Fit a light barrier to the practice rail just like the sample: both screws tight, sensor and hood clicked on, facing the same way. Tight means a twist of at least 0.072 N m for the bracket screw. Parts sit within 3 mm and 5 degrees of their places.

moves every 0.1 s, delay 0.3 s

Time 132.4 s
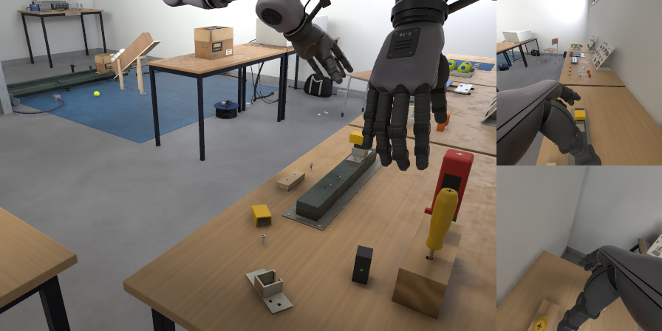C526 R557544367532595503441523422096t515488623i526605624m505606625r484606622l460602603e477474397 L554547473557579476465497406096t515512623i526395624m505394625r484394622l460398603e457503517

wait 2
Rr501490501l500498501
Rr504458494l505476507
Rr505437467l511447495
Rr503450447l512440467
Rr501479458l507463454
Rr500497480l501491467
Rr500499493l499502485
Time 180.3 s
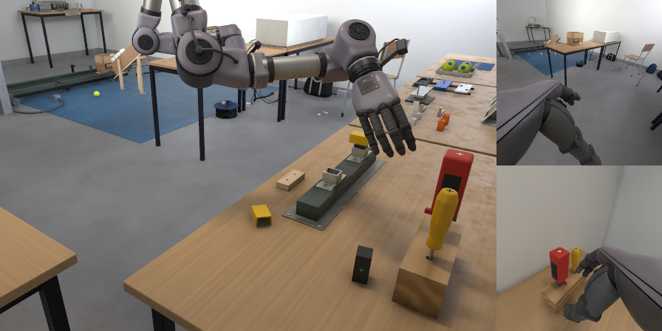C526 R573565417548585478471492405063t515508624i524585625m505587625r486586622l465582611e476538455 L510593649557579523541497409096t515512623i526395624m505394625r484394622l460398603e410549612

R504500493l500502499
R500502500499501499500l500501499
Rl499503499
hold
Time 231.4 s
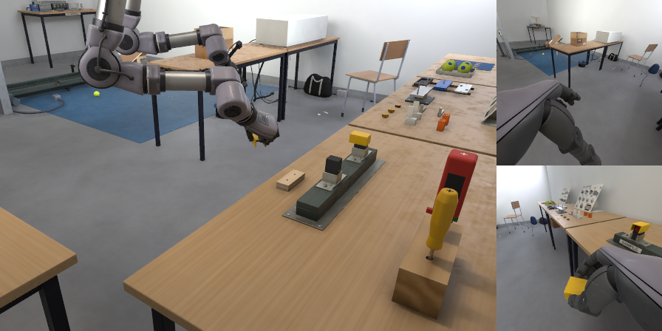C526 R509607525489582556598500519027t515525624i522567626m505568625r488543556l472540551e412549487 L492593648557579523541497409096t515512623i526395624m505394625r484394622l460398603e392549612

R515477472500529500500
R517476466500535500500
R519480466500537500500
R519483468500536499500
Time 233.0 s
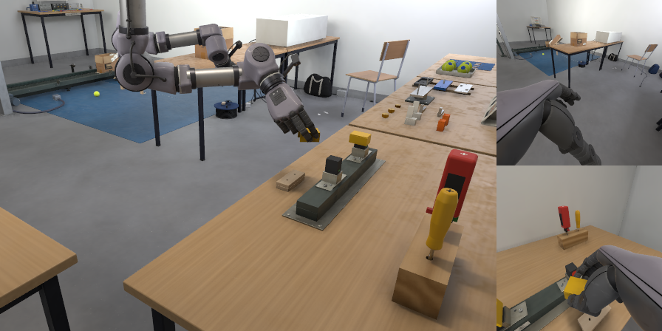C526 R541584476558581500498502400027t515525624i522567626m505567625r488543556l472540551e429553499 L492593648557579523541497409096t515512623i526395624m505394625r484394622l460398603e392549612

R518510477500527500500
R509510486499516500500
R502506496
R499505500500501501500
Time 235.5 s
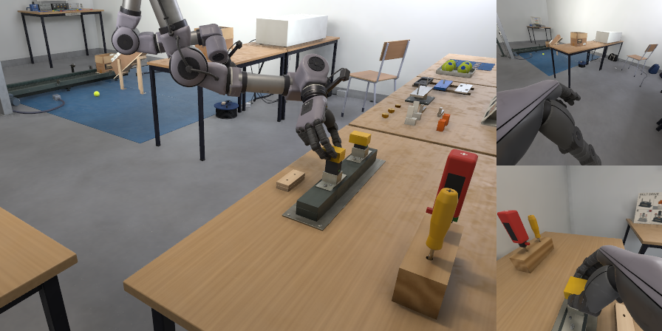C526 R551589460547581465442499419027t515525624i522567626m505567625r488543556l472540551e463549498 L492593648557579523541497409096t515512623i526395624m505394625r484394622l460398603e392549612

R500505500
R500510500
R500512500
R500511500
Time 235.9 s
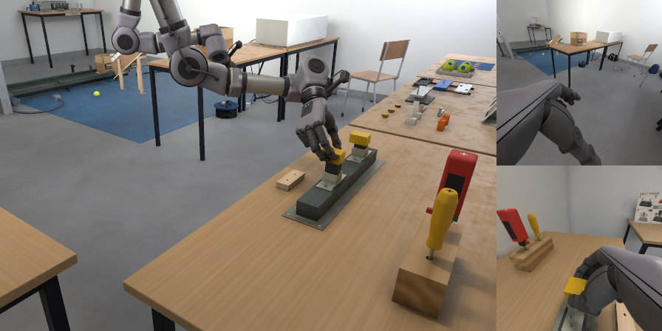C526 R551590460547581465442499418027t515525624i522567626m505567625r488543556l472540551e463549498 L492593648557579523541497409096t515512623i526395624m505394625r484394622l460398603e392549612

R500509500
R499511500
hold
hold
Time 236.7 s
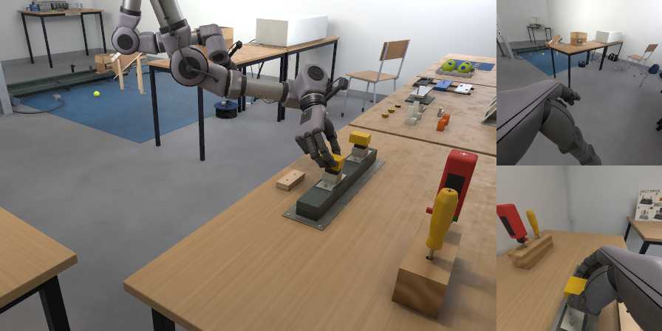C526 R551594460548580465442499419027t516525624i522567625m505567624r488543556l472540551e463549498 L492594648557579523541497409096t515512623i526395624m505394625r484394622l460398603e392549612

R500497500
hold
hold
R500499500t502520494i499489497m500491497
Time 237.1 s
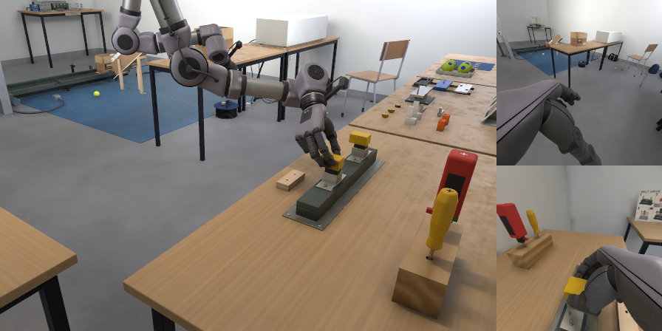C526 R551594460548581465442499418027t515525624i522567626m505567625r488543556l472540551e463549498 L492593648557579523541497409096t515512623i526395624m505394625r484394622l460398603e392549612

R500500500t501500500i500499500m500499500
Rt500499500i500501500m500501500
R500499500
R498494502t500501500i500501500m500501500
R494486504t500500499i500501500m500501500
R488477508t500496500i500504500m500505500
R484469510t500493500i501507500m500508500r500498504l500499504
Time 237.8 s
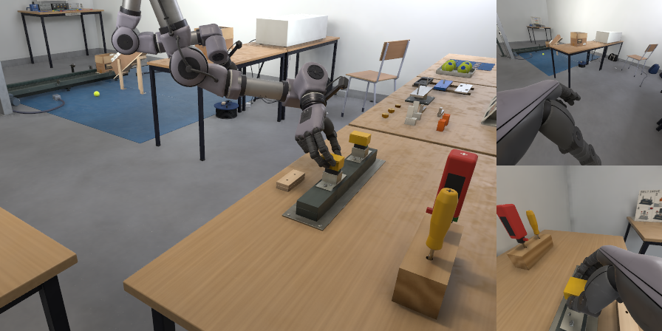C526 R551594460548581465442499418032t515522625i522569626m505569625r488543556l472540551e463549498 L492593648557579523541497409096t515512623i526395624m505394625r484394622l460398603e392549612

R484464511t500495500r500497506
R484463511t500498500m500502500r500498507l500499504
R484464512r500499506l500499504
R485467511t500501500l500499504
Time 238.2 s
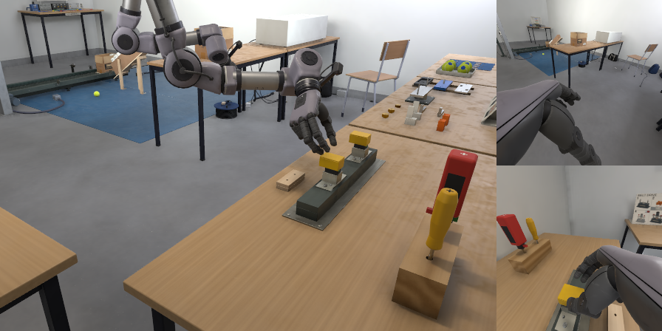C526 R547584463548581465442499418040t515519624i523573626m505574625r488543556l472540551e458551500 L492593648557579523541497409096t515512623i526395624m505394625r484394622l460398603e392549612

R491480506r500500503l500499504
R497494501l500499502
Rr500500501
hold
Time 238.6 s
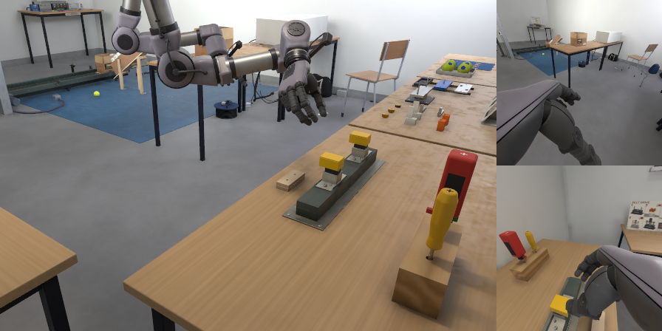C526 R539568468548581466442499418044t515517624i523576626m505576625r489540565l473539557e454551504 L492593648557579523541497409096t515512623i526395624m505394625r484394622l460398603e392549612

hold
hold
hold
hold
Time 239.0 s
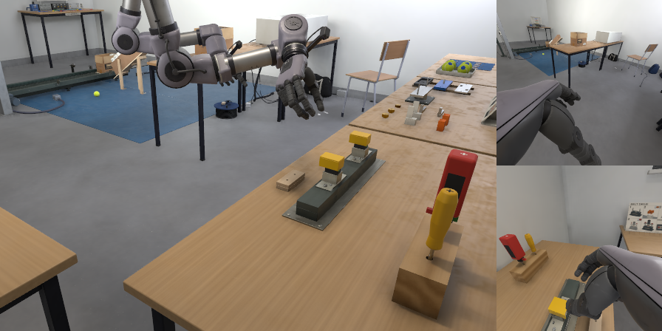C526 R539567468548581465442499418044t515517624i523576626m505576625r489540566l473538559e453551505 L492593648557579523541497409096t515512623i526395624m505394625r484394622l460398603e392549612

hold
hold
hold
hold
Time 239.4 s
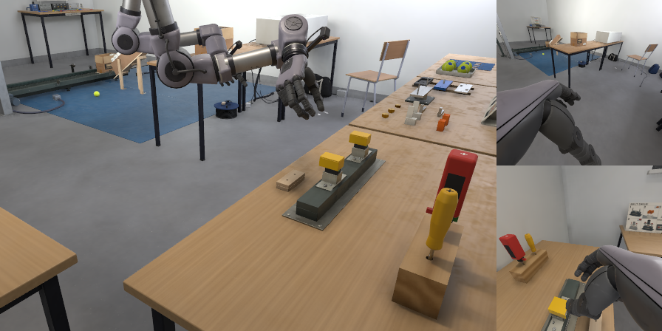C526 R539567468548581465442499418044t515517624i523576626m505576625r489540566l473538559e453551505 L492593648557579523541497409096t515512623i526395624m505394625r484394622l460398603e392549612

hold
hold
hold
hold
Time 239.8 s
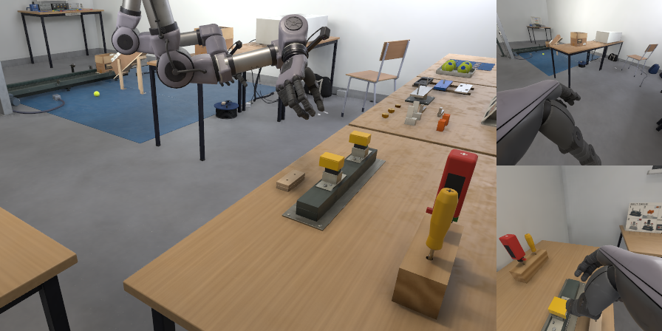C526 R539567468548581465442499418044t515517624i523576626m505576625r489540566l473538559e453551505 L492593648557579523541497409096t515512623i526395624m505394625r484394622l460398603e392549612

done
